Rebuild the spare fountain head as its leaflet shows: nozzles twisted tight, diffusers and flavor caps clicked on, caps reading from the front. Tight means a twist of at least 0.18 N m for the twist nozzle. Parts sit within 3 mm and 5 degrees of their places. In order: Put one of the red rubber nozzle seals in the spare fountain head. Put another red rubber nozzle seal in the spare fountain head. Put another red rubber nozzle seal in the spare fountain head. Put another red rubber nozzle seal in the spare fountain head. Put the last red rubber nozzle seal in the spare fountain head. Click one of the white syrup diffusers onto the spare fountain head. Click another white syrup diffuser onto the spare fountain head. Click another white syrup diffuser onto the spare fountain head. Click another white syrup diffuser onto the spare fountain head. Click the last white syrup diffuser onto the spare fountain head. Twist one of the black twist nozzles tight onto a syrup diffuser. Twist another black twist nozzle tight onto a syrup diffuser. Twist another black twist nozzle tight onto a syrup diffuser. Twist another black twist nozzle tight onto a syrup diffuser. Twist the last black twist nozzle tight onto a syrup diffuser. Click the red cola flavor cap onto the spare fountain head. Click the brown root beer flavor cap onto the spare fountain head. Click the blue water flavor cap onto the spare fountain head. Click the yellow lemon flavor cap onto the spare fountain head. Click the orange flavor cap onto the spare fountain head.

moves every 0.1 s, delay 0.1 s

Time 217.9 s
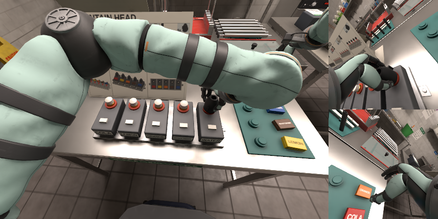C554 R604572354500600500534500594059t513503605i518575605m504575605e619530261 L536577312500600500530500405031t513484604i518440605m504441605e468523295 E505537

L499501499500525500500e478529514
L499501499500535500500
L499500499500540500500
L499501499500542500500
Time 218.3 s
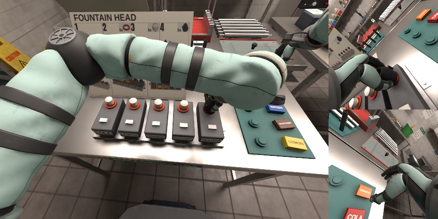C554 R604572354500600500534500594059t513503605i518575605m504575605e619530260 L536577312500600500489500401031t513484604i518440605m504441605e458536301 E505537

L499501499500542500500t502478494
L499500499500543500500
L499500499500542499500
L499500499500542499500t502477494i499515496
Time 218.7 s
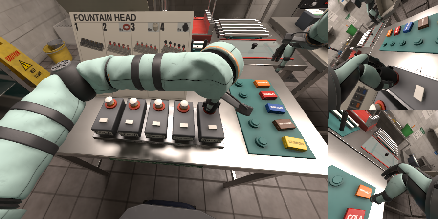C554 R604572354500600500534500594059t513503605i518575605m504575605e619530260 L536577312500600500432500427031t513484604i518439605m504441605e447550302 E505537

L499500499500542500500e492527497
L500500499500542500500t501477494
L500500499500542500500t501478494
L499500499500542500500
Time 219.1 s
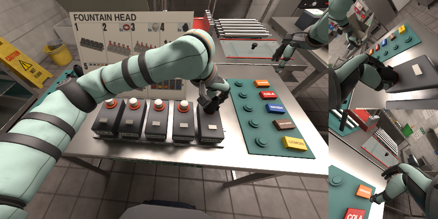C554 R604572354500600500534500594059t513503605i518575605m504575605e620530260 L536577312500600500402500481031t513484604i517439605m504441605e446558301 E505537

L499500499500542500500t501479495i500514497
L499500499499542500500t501480495m500506498e525503497
L499500499499542500500
L499500498500542500500t500481496i499513497
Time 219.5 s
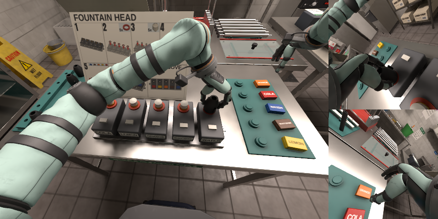C554 R604572354500600500534500594059t513503605i518575605m504575605e619530260 L536577312500600499410500543031t513484604i518439605m504441605e455558300 E505537

L499500498501538500500t500482496m500506499
L499500498500530500500t501483496
L499500499500520500500i499512497
L499500499501509500500m501505498
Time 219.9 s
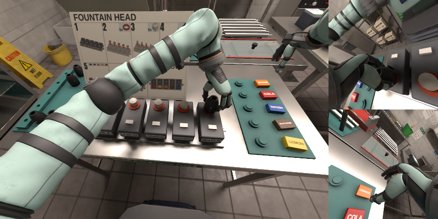C554 R604572354500600500534500594059t513503605i518575605m504575605e619530260 L536577311500600499442501582031t513484604i518440605m503441605e465553298 E505537

hold
Lt500480495i500513497
Lt500478494i500514496m500506498
L499499499t500489498i500507498m500503499
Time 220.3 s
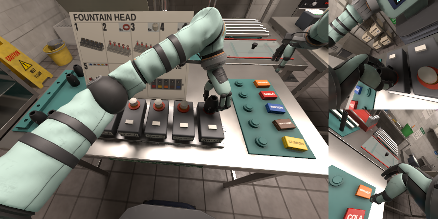C554 R604572354500600500534500594059t513503605i518575605m504575605e619530260 L537577311500600500446500584031t513484604i518440605m504441605e466553298 E505537

Lt501500500i499500500m500501500
L499498499t501501500i499499500m500499500
Lt500502500i499498500m500498500
Lt500502500i500498500m500498500
Lt500502500i500497500m500497500
L498499499500496500500t500507500i500492500m500491500
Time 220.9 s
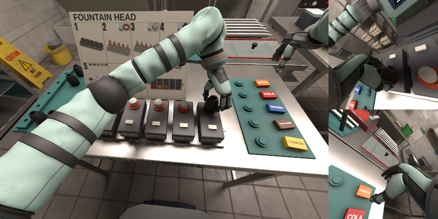C554 R604572354500600500534500594059t513503605i518575605m504575605e619530260 L537577311500600500446500584037t513487604i517437605m503439605e466553298 E505537

L498499499500488500500t500512500i500487500m500485500
L498498499500478500500t500510500i500488500
L498498499500469500500
L498499499500465499500
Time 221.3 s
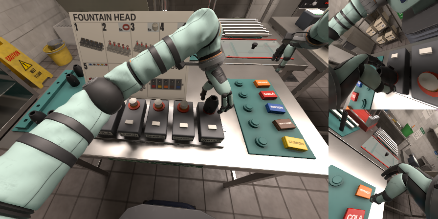C554 R604572354500600500534500594059t513503605i518575605m504575605e619530260 L536577311499600500427499568060t513497604i518424605m503425605e458556300 E505537

L498499499500464499500
L498498499500467499500
L499498499500475499500
L499498498500484499500
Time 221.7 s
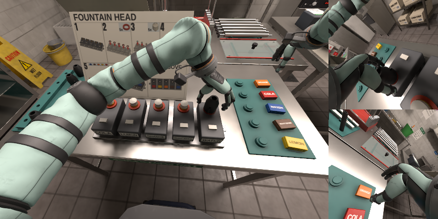C554 R604571354500600500534500594059t513503605i518575605m504575605e620530260 L536577311500600500403500523063t513499604i518423605m503423605e448558301 E505537

L499498499500493499500
L499499499
hold
hold
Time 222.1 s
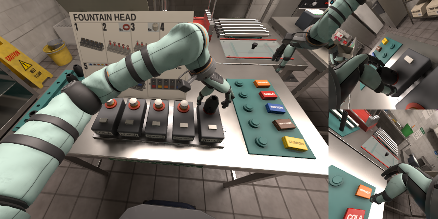C554 R604572354500600500534500594059t513503605i518575605m504575605e619530260 L536577311501600500401501513063t513499604i518423605m503423605e447558301 E505537

L499499499t500493500i500506500m500506500
Lt500488500i500511500m500511500
Lt500487500i500512500m500512500
L499499499t500488500i500512500m500512500
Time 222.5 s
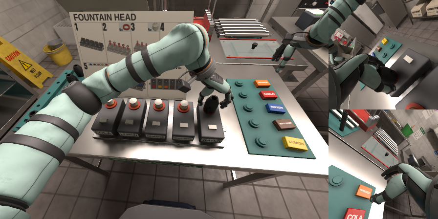C554 R604572354500600500534500594059t513503605i518575605m504575605e619530260 L536578311501600500401501514045t513489604i517432605m503432605e447558301 E505537

Lt500496500i500502500m500501500
L498499499500501500500t501484497i500510498m500504499
L499499499500508500500t502470491i500518495m500507498e507504498
L499498499500517500500t504461484i499526492m500513496
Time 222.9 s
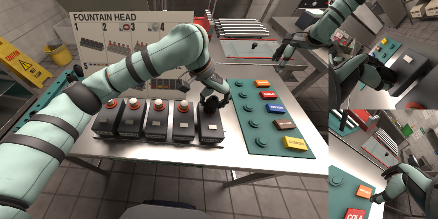C554 R604572354500600500534500594059t513503605i518575605m504575605e620530260 L536578312500600500402500519033t514483604i518437605m503438604e448559301 E505537

L500498499500527500500i499525492
L500498499500534501500t504461482i499528490m501515496
L500498499500536500500t503461482m501514496
L500498499500536500500t502464484i499526491m501513496
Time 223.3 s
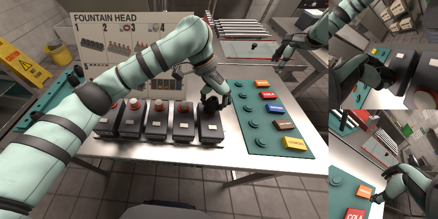C554 R604572354500600500534500594059t513503605i518575605m504575605e619530260 L536578312500600499421501561030t516482604i519438605m503439605e457557300 E505537

L499498498500530500500t500469488i499521494m501510497
L499498497501523500500t495476492i499516496m501507498
L498498497501513500500t490484496i501512498m501503499
Lt487488498i501509499m501501500
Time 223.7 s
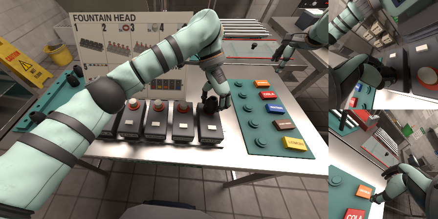C554 R604572354500600500534500594059t513503605i518575605m504575605e619530260 L536578312500600499445500584030t521482604i516437605m503441604e464553298 E505537

L497498497500502500500t488492498i501507499m501500500
Lt492493498i501506499m501500500
Lt494490498i501508499m501502500
Lt496483496i500512498m501505499
L499498499500505500500t498472491i500519495m501508497
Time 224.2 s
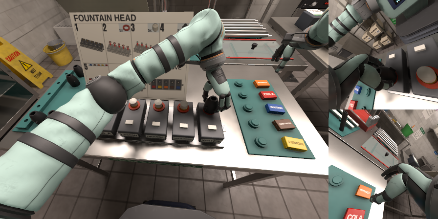C554 R604572354500600500534500594059t513503605i518575605m504575605e619530260 L536578312500600499446501584033t513484604i518438605m503439605e465553298 E505537

L498499499500509500500t500466488i499523493m501510497
L498499498501511500500t499469489i500522493
L498498498501511500500t498471490i500521494m501509497
L498498498500507500500t496473491i501519495m501508498
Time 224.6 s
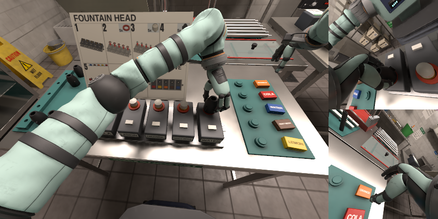C554 R604572354500600500534500594059t513503605i518575605m504575605e619530260 L536578312500600500456500590031t515482604i517438605m503440605e469550297 E505537

Lt494477493i500516496m501506498
Lt492481495i500514497m501504499
Lt491484495i500512497m501503499
Lt494489497i501509498m501502499
Lt498496500i501503500m500501500
Lt501500500i501500500m500501500
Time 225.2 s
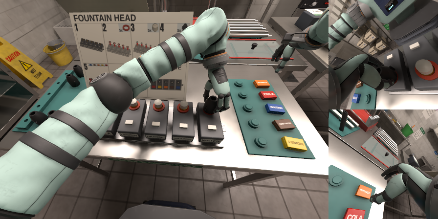C554 R604572354500600500534500594059t513503605i518575605m504575605e619530260 L536578312500600499459501591033t516484605i517436606m502439605e469550297 E505537

L497497498t500501500i500499500m500499500
L497496498t500501500i500499500m500498500
L498486498t500502500i500498500m501497500
L498476498t499506500i500495500m501495500
L496473499t498511500i500489500m501489500
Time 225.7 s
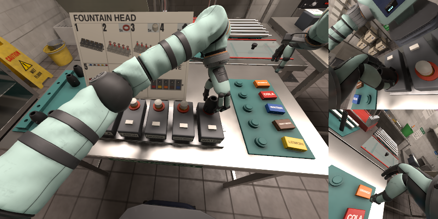C554 R604572354500600500534500594059t513503605i518575605m504575605e619530260 L536574312500600499460501592037t517485605i517434606m503436605e470546297 E505537

L491476499t497513500i500487500m500487500
L476483501500498500500i500492500m500490500
L460490503500494500500
L451495504500489500500t499502500
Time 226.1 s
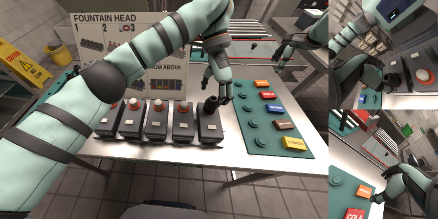C554 R604572354500600500534500594059t513503605i518575605m504575605e619530260 L529566313500600500458500591062t514498605i517422606m503424605e459544301 E505537

L448497504499485500500
L448498504499483500500
L449499504499482500500e447514498
L450499504499482501500
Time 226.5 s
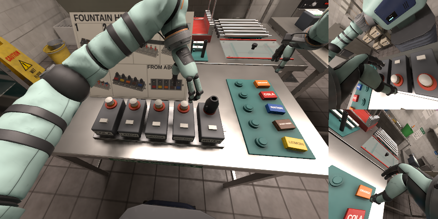C554 R604572354500600500534500594059t513503605i518575605m504575605e620530260 L507565315501600501438500579064t513499605i517422606m503423605e434550302 E505537

L451500504499482501500
L450499504499481500500
L449499504499481500500
L449499504499482500500
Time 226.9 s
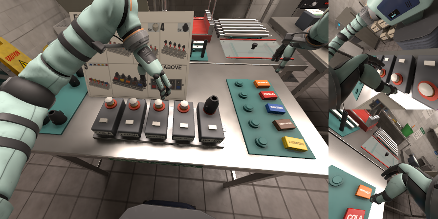C554 R604572354500600500534500594059t513503605i518575605m504575605e620530260 L486565316501600500419500558064t513499605i517422606m503423605e411552295 E505537

L450499504499482501500
L451499504500481501500
L451499504500482500500e465502473
L451499504499482500500
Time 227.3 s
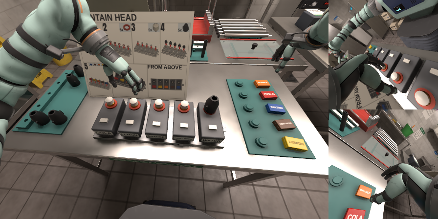C554 R605572354500600500534500594059t513503605i518575605m504575605e620530260 L464565319501600500406501533064t513499605i517422606m503423605e392552283 E505537

L451499505499482501500
L452499506500482501500
L452499508500482501500
L452499511500482500500
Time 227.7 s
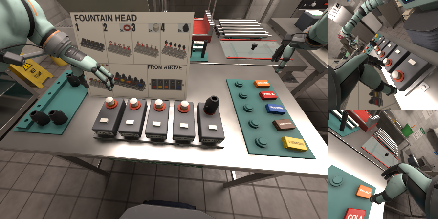C554 R605572354500600500534500594059t513503605i518575605m504575605e620530260 L443565322501600500400501506064t513499605i517422606m503423605e380549269 E505537

L454499513500482500500
L455499517500481501500
L457499521500481501500
L460499525500482501500
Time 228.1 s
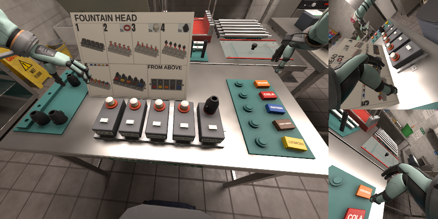C554 R605572354500600500534500594059t513503605i518575605m504575605e620530260 L423565329501600499403501477064t513499605i517422606m503423605e375546262 E505537

L462499529500482501500
L466499533501482501500
L470499536501482501500
L473502539501482501500
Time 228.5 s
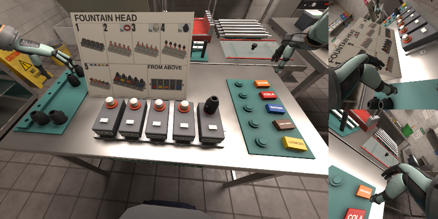C554 R605572354500600500534500594059t513503605i518575605m504575605e620530260 L406565342501600499413501451064t513499605i517422606m503423605e378546267 E505537

L476507540501483501500
L481517535501487502500
L486525526501491502500
L493524515
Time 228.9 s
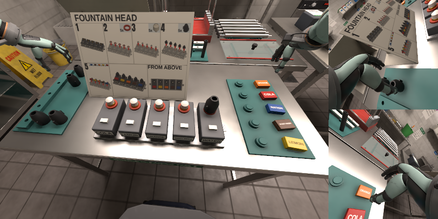C554 R605572354500600500534500594059t513503605i518575605m504575605e620530260 L395571358501600499425500433064t513499605i517422606m503423605e386549277 E505537

L499518506
L501511500
L501506499
L501503499
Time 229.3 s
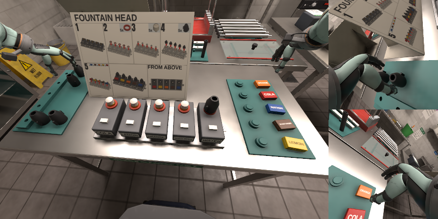C554 R605572354500600500534500594059t513503605i518575605m504575605e620530260 L394579361500600500427500432064t513499605i517422606m503423605e387552278 E505537

L501501499
hold
hold
hold
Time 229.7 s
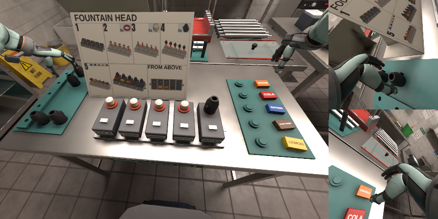C554 R605572354500600500534500594059t513503605i518575605m504575605e620530260 L394580361500600500427500432064t513499605i517422606m503423605e387552278 E505537

L501498498
L501500498
L502509497
L502518497
L501522497
L501521498
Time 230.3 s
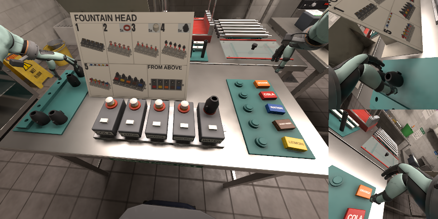C554 R605572354500600500534500594059t513503605i518575605m504575605e620530260 L394586361500600500427500432064t513499605i517422606m503423605e386556276 E505537

L501514499
L501507499
L500503498
hold
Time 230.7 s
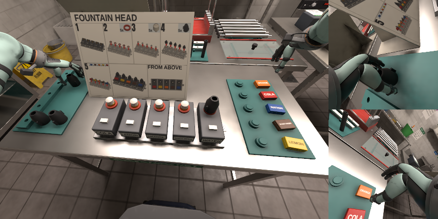C554 R605572354500600500534500594059t513503605i518575605m504575605e620530260 L395592361500600500427500432064t513499605i517422606m503423605e386558276 E505537

hold
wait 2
L501498498
L502498498
L502498498
